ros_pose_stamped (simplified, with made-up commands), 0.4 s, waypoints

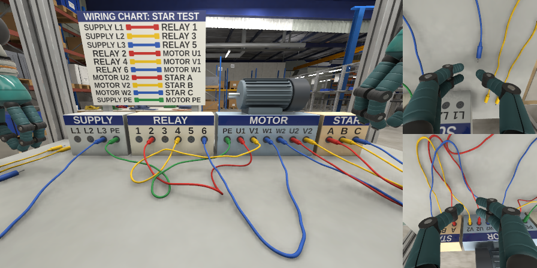R 441 -311 148, 23 0 -97, 1 100 1, 22, tips 0 -20 146, 12 19 147, -12 19 147. L 516 417 78, 2 0 -100, 13 99 0, 21, tips 0 20 146, 12 -19 146, -12 -19 147. Base. Head 0 15. Camera 199 0 184, 97 0 -26, 0 -100 0
right_pose: {position: {x: 0.4413, y: -0.3108, z: 0.1480}, orientation: {x: 0.003, y: 0.993, z: 0.002, w: 0.114}}
right_gripper: {position: 0.0219}
right_thumb: {thumb_x: 0.0000, thumb_y: -0.0201, thumb_z: 0.1455}
right_index: {index_x: 0.0115, index_y: 0.0191, index_z: 0.1467}
right_middle: {middle_x: -0.0115, middle_y: 0.0188, middle_z: 0.1466}
left_pose: {position: {x: 0.5160, y: 0.4168, z: 0.0783}, orientation: {x: 0.063, y: 0.998, z: -0.002, w: 0.010}}
left_gripper: {position: 0.0214}
left_thumb: {thumb_x: 0.0000, thumb_y: 0.0197, thumb_z: 0.1455}
left_index: {index_x: 0.0115, index_y: -0.0189, index_z: 0.1463}
left_middle: {middle_x: -0.0115, middle_y: -0.0187, middle_z: 0.1466}
base: {forward: 0.0000, left: 0.0000, turn_left: 0.000}
head: {pan: 0.000, tilt: 0.258}

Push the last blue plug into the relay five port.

right_pose: {position: {x: 0.4414, y: -0.3109, z: 0.1477}, orientation: {x: 0.003, y: 0.993, z: 0.002, w: 0.114}}
right_gripper: {position: 0.0223}
right_thumb: {thumb_x: 0.0000, thumb_y: -0.0208, thumb_z: 0.1452}
right_index: {index_x: 0.0115, index_y: 0.0187, index_z: 0.1468}
right_middle: {middle_x: -0.0115, middle_y: 0.0189, middle_z: 0.1465}
left_pose: {position: {x: 0.4975, y: 0.4430, z: 0.0615}, orientation: {x: 0.070, y: 0.998, z: -0.003, w: 0.003}}
left_gripper: {position: 0.0212}
left_thumb: {thumb_x: 0.0000, thumb_y: 0.0200, thumb_z: 0.1456}
left_index: {index_x: 0.0115, index_y: -0.0182, index_z: 0.1463}
left_middle: {middle_x: -0.0115, middle_y: -0.0186, middle_z: 0.1465}
